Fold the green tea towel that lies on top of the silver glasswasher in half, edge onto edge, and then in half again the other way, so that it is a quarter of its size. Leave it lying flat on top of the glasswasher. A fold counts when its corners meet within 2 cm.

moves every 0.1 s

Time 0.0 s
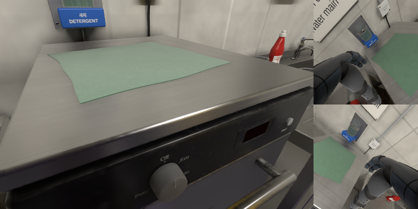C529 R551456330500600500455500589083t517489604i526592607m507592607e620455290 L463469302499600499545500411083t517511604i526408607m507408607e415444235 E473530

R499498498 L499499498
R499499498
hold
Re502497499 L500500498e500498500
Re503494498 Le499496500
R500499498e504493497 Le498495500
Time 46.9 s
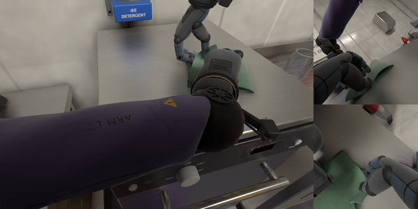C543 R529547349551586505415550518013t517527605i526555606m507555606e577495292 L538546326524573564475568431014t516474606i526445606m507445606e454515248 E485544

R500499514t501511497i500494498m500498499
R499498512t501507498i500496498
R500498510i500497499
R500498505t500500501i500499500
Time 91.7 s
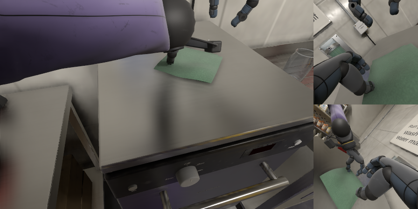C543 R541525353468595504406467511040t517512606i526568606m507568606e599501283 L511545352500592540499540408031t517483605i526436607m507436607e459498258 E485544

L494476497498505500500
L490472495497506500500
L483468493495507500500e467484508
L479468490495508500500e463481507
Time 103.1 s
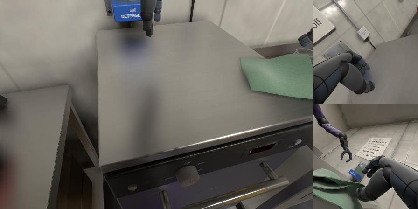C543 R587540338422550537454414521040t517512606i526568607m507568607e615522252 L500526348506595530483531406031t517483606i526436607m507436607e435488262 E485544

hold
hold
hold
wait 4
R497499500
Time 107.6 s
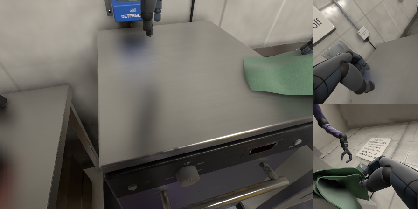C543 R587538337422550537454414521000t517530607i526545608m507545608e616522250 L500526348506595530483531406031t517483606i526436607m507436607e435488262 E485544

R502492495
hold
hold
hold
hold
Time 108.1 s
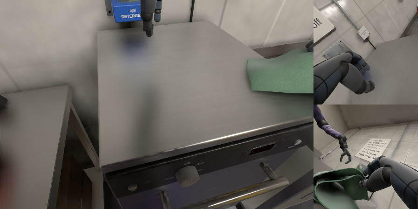C543 R588537337422550537455413521000t517530607i526545608m507545608e618522249 L500526348506595530483531406031t517483606i526436607m507436607e435488262 E485544

hold
R501502500
R504507501
R506511501
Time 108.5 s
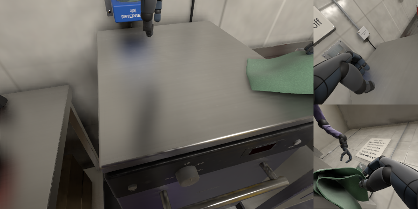C543 R589540337422550537455413521000t517530607i526545608m507545608e617522251 L500526348506595530483531406031t517483606i526436607m507436607e435488262 E485544

R507513500
R506513500
R505513500
R503511499
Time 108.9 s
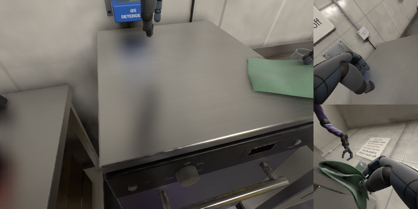C543 R592546338421550537455413521000t517530607i526545608m507545608e614521256 L500526348506595530483531406031t517483606i526436607m507436607e435488262 E485544

R501507499
R500502499
hold
R499498498
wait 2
Rt504537480
Rt502527488i500485490m500492495
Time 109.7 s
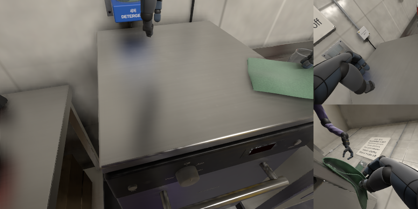C543 R592548338422550537455413521000t517530607i526545608m507545608e613520258 L500526348506595530483531406031t517483606i526436607m507436607e435488262 E485544

Rt500504497i500504497m500508499
Rt499487499i500518499m500518499
Rt499483499i500519499m500518499
Rt499482500i500516499m500516499
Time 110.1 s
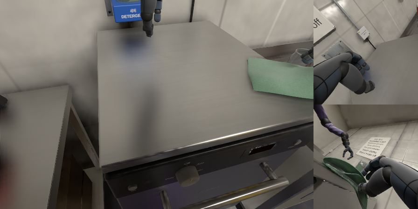C543 R592548338422550537455413521026t517520606i526562607m507562607e613520258 L500526348506595530483531406031t517483606i526436607m507436607e435488262 E485544

Rt500491500i500507500m500507500
Rt500498500i500501500m500501500
hold
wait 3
R502498498
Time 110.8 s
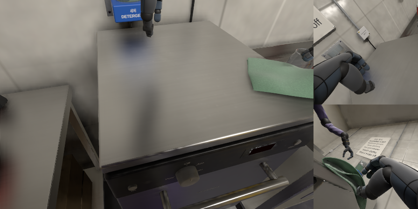C543 R592548338422550537455413521034t517515606i526565607m507565607e613520258 L500526348506595530483531406031t517483606i526436607m507436607e435488262 E485544

R505498498
R506497499500501499500
R507498500499502498500
R508499499499504497500
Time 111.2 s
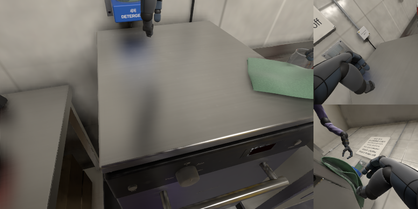C543 R595548339423551537454414522034t517515606i526565607m507565607e614519258 L500526348506595530483531406031t517483606i526436607m507436607e435488262 E485544

R509498498498505496500
R511499497498505496500
R512499497498506496500
R511499498498507496500
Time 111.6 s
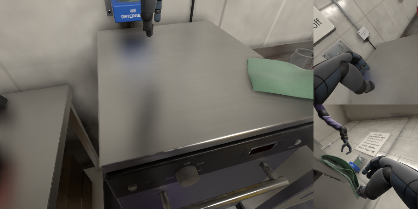C543 R601548339429557542451418529034t517515606i526565607m507565607e617520254 L500526348506595530483531406031t517483606i526436607m507436607e435488262 E485544

R511497498498507496500
R510496498497506496500
R507495498497505497500
R503496498499503498500
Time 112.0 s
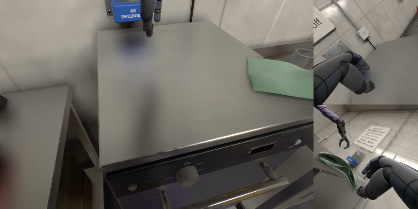C543 R605548339436562545449422537034t517515606i526565607m507565607e621520248 L500526348506595530483531406031t517483606i526436607m507436607e435488262 E485544

hold
R499498498
hold
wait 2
R499493498498500498500e507494498
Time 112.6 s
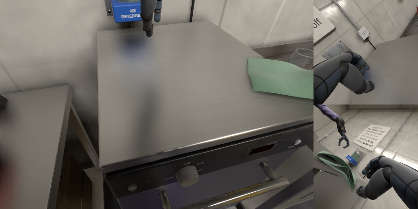C543 R606547338437563546449422537034t517515606i526565607m507565607e621520247 L500526348506595530483531406031t517483606i526436607m507436607e435488262 E485544

R498487498497501496500
R497482498496502494500
R494480497495502493500
R490478495493502491500
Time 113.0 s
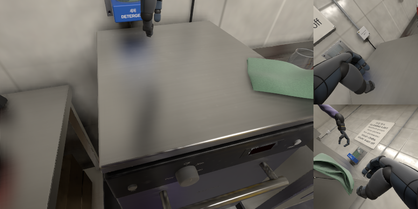C543 R604541338444571543444429543034t517515606i526565607m507565607e627515242 L500526348506595530483531406031t517483606i526436607m507436607e435488262 E485544

R486479494492503490500
R483483493493503491500
R483488493494502493500
R484491494495501494500e512479499
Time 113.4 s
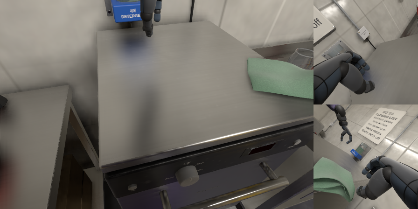C543 R598535336455582537437442552034t517515606i526565607m507565607e635506237 L499526348506595530483531406031t517483606i526436607m507436607e435488262 E485544

R487494495497501495500e510482501
R492496496
hold
R499498498500500500500 L499498498
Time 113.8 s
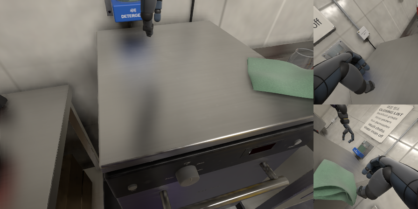C543 R595534335459585535435447555034t517515606i526565607m507565607e638501237 L500526348506595530483531406031t517483606i526436607m507436607e435488262 E485544

hold
hold
Re495508501
Re491516500
R499498498e489519500
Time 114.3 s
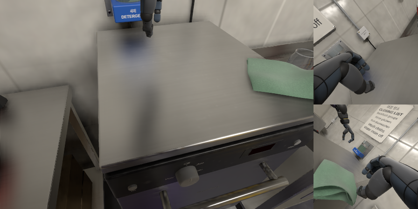C543 R595534335459585534435447555034t517515606i526565607m507565607e636505237 L499526348506595530483531406031t517483606i526436607m507436607e435488262 E485544

Re488520500
R497497496500499500500e488518500
R491497492500498500500e492513499
R485497488500496499500
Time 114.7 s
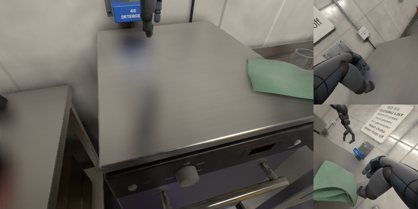C543 R593534334459585534435447554034t517515606i526565607m507565607e632512236 L499526348506595530483531406031t517483606i526436607m507436607e435488262 E485544

R481499484500495499500
R478502481499494499500
R475506480499492499500
R476509482499491499500
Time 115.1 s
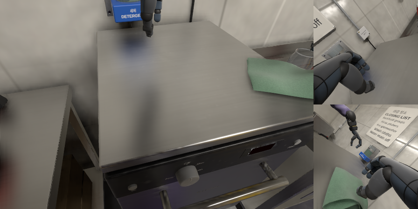C543 R584535326457586529429448548034t517515606i526565607m507565607e632513233 L500526348506595530483531406031t517483606i526436607m507436607e435488262 E485544

R481511487500492499500
R487511492500493499500
R494509497500494499500
R498508502500496500500
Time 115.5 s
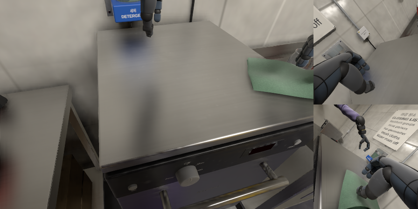C543 R579540323456586524423450540034t517515606i526565607m507565607e630515234 L500526348506595530483531406031t517483606i526436607m507436607e435488262 E485544

R500509504
R500509505
R500508505
R501507504
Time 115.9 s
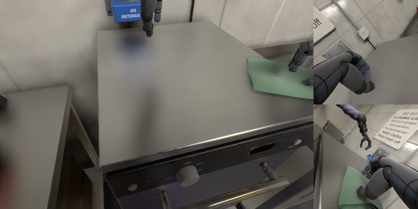C543 R579545326455586523423449539034t517515606i526565607m507565607e628517237 L500526348506595530483531406031t517483606i526436607m507436607e435488262 E485544

R501504503
R499503501500501499500
R495502500500502499500
R491501500500504500500
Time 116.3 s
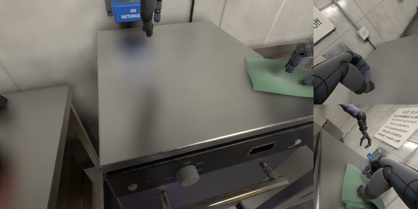C543 R579546327456587524423450540032t517518605i526565607m507565607e627518238 L500526348506595530483531406031t517483606i526436607m507436607e435488262 E485544

R488501500499506500500t500497500
R484501500500508500500
R480501500500509500500t500496500e501501496
R477501500500510500500
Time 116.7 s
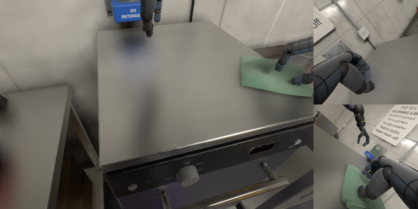C543 R573546328459587528428450548032t516517605i526565607m507565607e627518236 L500526348506595530483531406031t517483606i526436607m507436607e435488262 E485544

R476501501500512500500t501496501
R474501501500513500500t501496501
R473502500500512501500
R473502499500512501500t502495501
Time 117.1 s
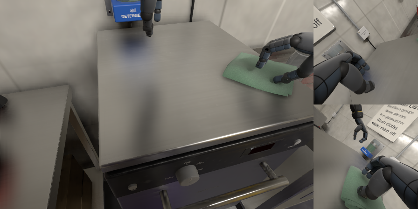C543 R562546330465587536439450562032t515517605i526565607m507565607e626520236 L500526348506595530483531406031t517483606i526436607m507436607e435488262 E485544

R472502499500512501500
R472501500500512501500
R473502500500512500500
R476502501500512500500t503495501
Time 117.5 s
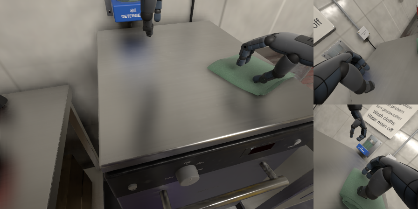C543 R553546331471586541449450570033t515516606i526565607m507565607e614531234 L500526348506595530483531406031t517483606i526436607m507436607e435488262 E485544

R479502500499511500500t503495501
R482502500500509500500
R486502499500507501500t504495500
R490501499500504501500
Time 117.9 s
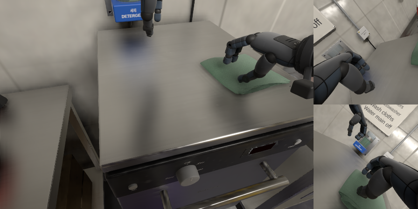C543 R546546332477586545460450576033t516516606i526565607m507565607e599539232 L500526348506595530483531406031t517483606i526436607m507436607e435488262 E485544

R495497499500502500500
R498491498t503495500
R499485498
R501481498500499500500t499500500
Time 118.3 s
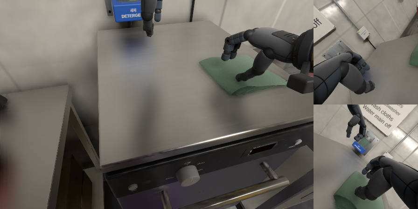C543 R545543332477587545461450577038t520511606i526565607m507565607e597540232 L500526348506595530483531406031t517483606i526436607m507436607e435488262 E485544

R503480497500497500500t498503500
R509479495501495500500t497504500
R517480493501494500500
R525483490500494500500
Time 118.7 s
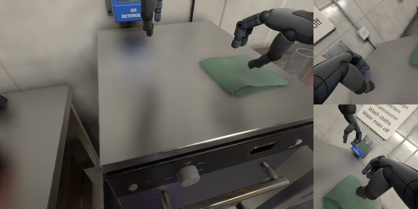C543 R549535330475586544456450574035t517514606i526565607m507565607e606535235 L500526348506595530483531406031t517483606i526436607m507436607e435488262 E485544

R532487487500494500500
R534491486500494500500
R531494488500495500500e531478485
R526497490500497500500
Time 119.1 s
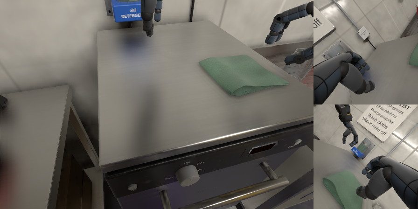C543 R564531325471587541449450570034t517515606i526565607m507565607e623524228 L500526348506595530483531406031t517483606i526436607m507436607e435488262 E485544

R521498491500498500500
R514499493
R506499496
R501499498
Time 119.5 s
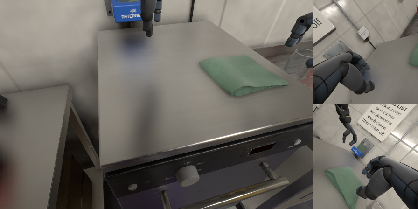C543 R569531323470587540448450569034t517515606i526565607m507565607e626521225 L500526348506595530483531406031t517483606i526436607m507436607e435488262 E485544

hold
hold
L509498492501501500500
L519498486503503499500
L528499481504505499500
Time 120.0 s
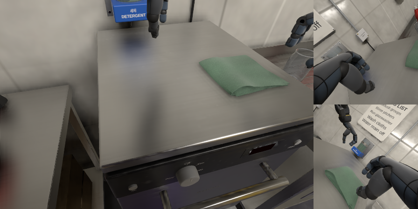C543 R569531323470587540448450569034t517515606i526565607m507565607e627521225 L504526345507595532481533407031t517483606i526436607m507436607e436489262 E485544

L533500479505506498500
L538503476506506498500
L541506474506507498500e515512497
L542509473507508497500e517513496
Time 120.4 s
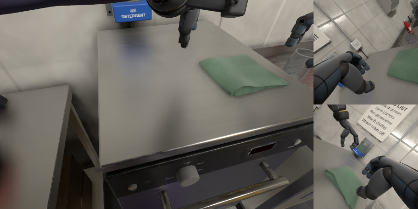C543 R569531323470587540448450569034t517515606i526565607m507565607e626521225 L520528336513591538474540412031t517483606i526436607m507436607e441494261 E485544

L541512474508509497500
L538515476508509497500
L533517479507509497500
L525517484507509497500
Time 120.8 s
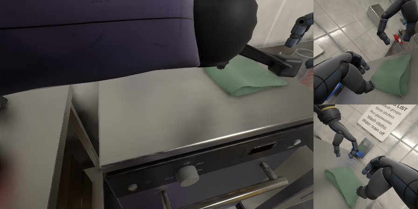C543 R569531323470587540448450569034t517515606i526565607m507565607e626521226 L537534327522586546465551422031t517483606i526436607m507436607e449502257 E485544

L518515489507508497500
L510512494505506498500
L505509496503504499500
L503508498502502499500e504504498
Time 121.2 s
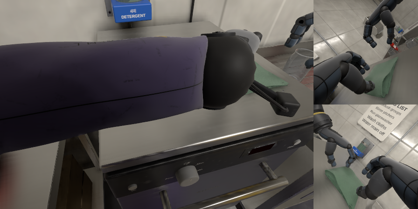C543 R569531323470587540448450570034t517515606i526565607m507565607e626521226 L543540324529581550459558429031t517483606i526436607m507436607e452508254 E485544

L503509498e507503498
L503509500
L503508500
L502506499
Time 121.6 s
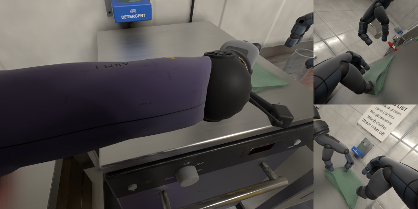C543 R569531323470587540448450569034t517515606i526565607m507565607e626521226 L545545325530581551459559430031t517483606i526436607m507436607e455510253 E485544

L501503498
hold
Lt500502500
hold
hold
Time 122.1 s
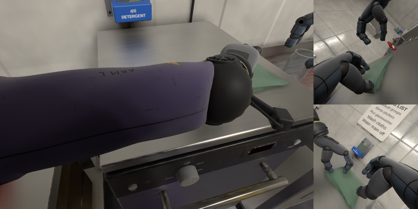C543 R569531323470587540448450569034t517515606i526565607m507565607e626521226 L545545324530581551459559430030t516482606i526436607m507436607e455510252 E485544

R494501502500501500500 L499501499t501503500
R489504506500504500500 L499502499
R485508508499507500500 Lt501504500
R484511509499509499500 Lt501505500
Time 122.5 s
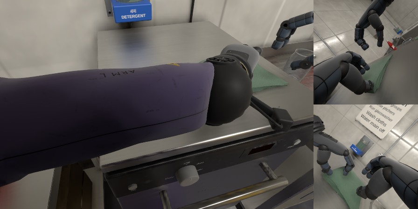C543 R565534326473587541453451573034t517515606i526565607m507565607e621526228 L545546324530581551459559430030t516481605i526436607m507436607e456510252 E485544

R485515508499510499500
R488517506499511499500 Lt501506500
R492517503499510499500
R495515501499508500500 Lt501506501
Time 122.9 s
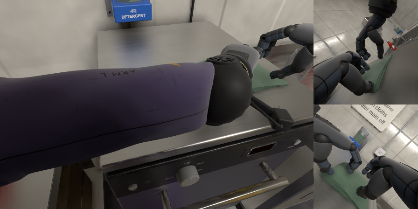C543 R561542329481588544464452580034t517515606i526565607m507565607e608535227 L545546324530581551459559430030t517482605i526436607m507436607e456510252 E485544

R498511500499506500500 Lt501506501
R499507499500504499500 Lt501507501
R500507499500502499500 Lt501507501
R500507499
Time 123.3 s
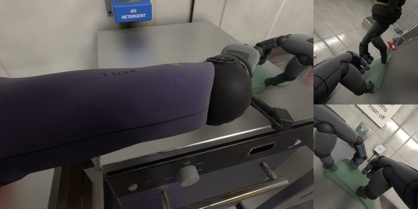C543 R561546330483588544469453583034t517515606i526565607m507565607e603538226 L545546325530581551459559430031t517482605i526436607m507436607e456510252 E485544

R502504500
R503500500 Lt501508502
R505500501
R506500501
